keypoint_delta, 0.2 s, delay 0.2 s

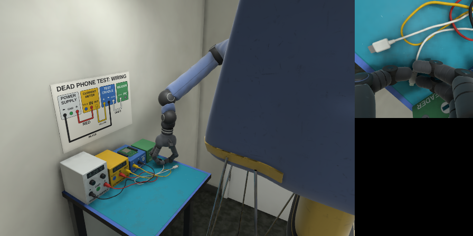R -67 646 1016, -12 99 -3, -95 -12 -29, 2, tips 0 -14 158, 15 7 158, -15 14 161. Camera 660, 0 35 94, 100 -1 0

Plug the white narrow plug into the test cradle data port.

R500490500495499498504500501t500504497i500500500m500495497
